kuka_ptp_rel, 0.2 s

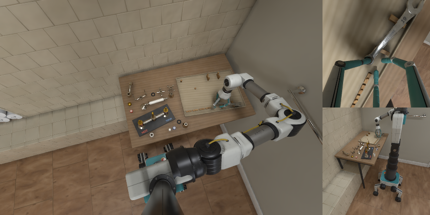R joints 54 91 -79 89 -88 71 9, 335 -564 792, -14 3 -99, -97 19 14, 35, tips 0 -24 200, 21 11 200, -20 11 199. Torso joints 366. Base. Camera 53 -29 1865, 34 -10 -93, -30 -95 -1

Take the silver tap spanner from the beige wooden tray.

PTP_REL {A1 0.21, A2 0.96, A3 0.40, A4 0.68, A5 0.20, A6 0.22, A7 -0.24}
GRIP(34.8)
